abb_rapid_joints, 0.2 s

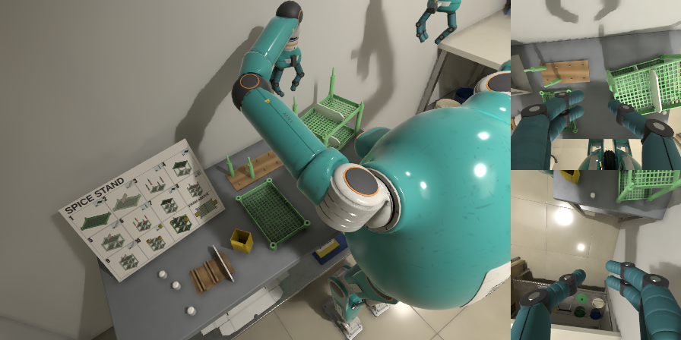R joints 88 103 -59 99 110 -106 8, 362 -458 376, 0 0 -100, 97 24 0, 26, tips 0 -22 145, 12 21 146, -12 21 146. L joints 106 30 -69 66 -85 103 -38, 518 29 319, 2 7 -100, -11 -99 -7, 32, tips 0 25 146, 12 -24 147, -12 -24 146. Torso joints 486. Base. Camera -174 498 883, 60 -26 -76, -52 -85 -12
T_ROB_R: MoveAbsJ [87.9,102.8,-59.1,99.3,110.2,-106.0,8.2], vmax, fine, tool0;
T_ROB_R: g_MoveTo 26.4;
T_ROB_R: Set_thumb [0.0,-22.4,145.1];
T_ROB_R: Set_index [11.5,21.1,146.4];
T_ROB_R: Set_middle [-11.5,21.2,146.3];
T_ROB_L: MoveAbsJ [106.2,30.3,-68.8,66.3,-84.5,103.3,-37.5], vmax, fine, tool0;
T_ROB_L: g_MoveTo 31.7;
T_ROB_L: Set_thumb [0.0,25.1,145.7];
T_ROB_L: Set_index [11.5,-23.8,146.8];
T_ROB_L: Set_middle [-11.5,-23.7,146.5];
Set_torso [486.0];
Set_base [0.0,0.0,0.0];

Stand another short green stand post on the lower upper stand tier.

T_ROB_R: MoveAbsJ [88.0,102.6,-59.1,99.1,110.1,-106.2,8.2], vmax, fine, tool0;
T_ROB_R: g_MoveTo 26.5;
T_ROB_R: Set_thumb [0.0,-22.3,144.5];
T_ROB_R: Set_index [11.5,21.1,146.8];
T_ROB_R: Set_middle [-11.5,21.4,146.4];
T_ROB_L: MoveAbsJ [102.9,37.3,-67.8,75.4,-85.1,101.4,-45.3], vmax, fine, tool0;
T_ROB_L: g_MoveTo 31.4;
T_ROB_L: Set_thumb [0.0,25.2,145.7];
T_ROB_L: Set_index [11.5,-23.9,146.8];
T_ROB_L: Set_middle [-11.5,-23.8,146.4];
